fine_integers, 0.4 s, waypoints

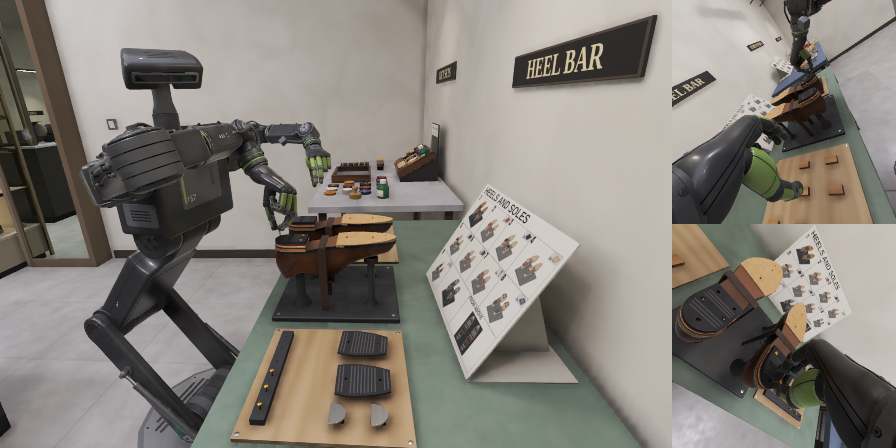R 380 -96 1019, -1 -31 -95, 97 22 -9, 1, tips 15 39 124, 23 55 125, 6 54 125, -10 40 63, -21 39 58. L 314 318 1032, 19 -29 -94, -51 79 -34, 67, tips 15 -6 124, 24 -88 126, 7 -87 126, -10 -41 66, -22 -39 59. Base. Camera 771 -802 1285, -31 89 -32, 95 32 -4
37989,-9550,101886,18154,23103,-3743,81,1471,3860,12434,2344,5473,12502,587,5410,12470,-985,4048,6332,-2107,3939,5754,31439,31790,103177,-8558,28754,-5053,6652,1515,-596,12432,2368,-8756,12567,685,-8740,12571,-967,-4075,6575,-2166,-3943,5909,0,0,0

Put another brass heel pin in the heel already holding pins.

37975,-9618,101355,18160,23116,-3721,0,1422,3987,12401,2318,5379,12470,587,5367,12447,-994,4061,6345,-2075,3941,5808,31425,31765,103181,-8551,28751,-5049,6646,1523,-650,12434,2366,-8775,12567,683,-8757,12573,-968,-4077,6556,-2137,-3951,5852,-14,7,0
